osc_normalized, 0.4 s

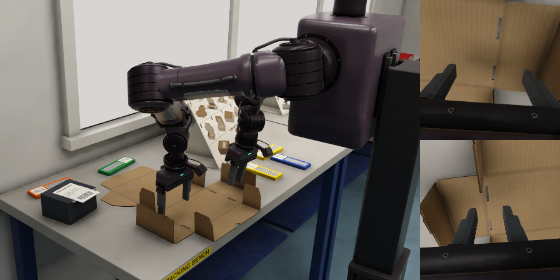R 383 -131 77, 18 5 -98, 10 99 7, 36. L 464 85 60, 7 -6 -100, 11 99 -6, 94. Base. Camera -269 1089 737, 49 -79 -36, -84 -54 4

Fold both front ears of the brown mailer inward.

[-0.438, 0.037, -0.110, -0.117, -0.291, -0.019, 0.35, 0.042, 0.052, -0.244, 0.073, -0.099, 0.011, -1.00, 0.000, 0.000, 0.000]
